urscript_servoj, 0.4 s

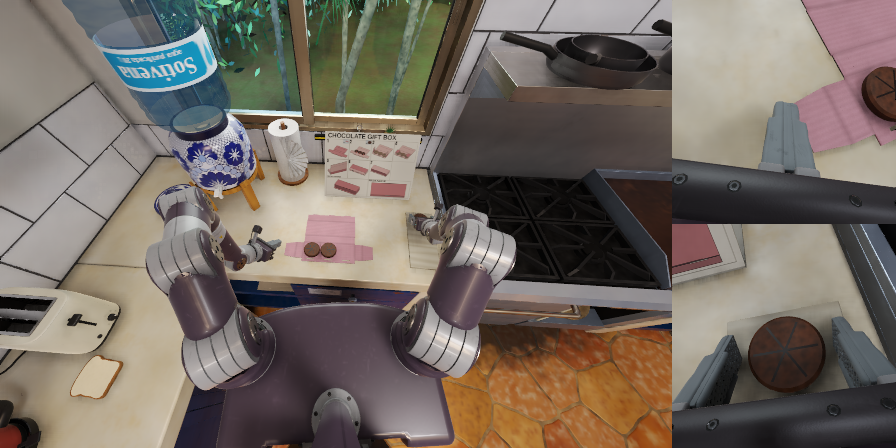R joints 30 58 57 44 148 31 15, 578 -413 31, 76 -12 -63, -16 -99 0, 85. L joints 25 59 33 93 124 51 -7, 470 221 41, 61 -43 -67, -58 -81 0, 0. Torso joints 901. Base. Camera 14 -3 864, 55 -2 -83, -4 -100 0
servoj([0.5165, 1.0064, 0.9924, 0.7597, 2.5881, 0.5396, 0.2584]) # right
rq_move(25) # right
servoj([0.4385, 1.0338, 0.5773, 1.6304, 2.1601, 0.8911, -0.1157]) # left
rq_move(255) # left
set_torso([0.901])
set_base([0.000, 0.000, 0.0000])

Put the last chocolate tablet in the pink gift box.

servoj([0.5169, 0.9937, 0.9959, 0.7682, 2.5856, 0.5383, 0.2606]) # right
rq_move(105) # right
set_base([0.000, 0.000, -0.0001])
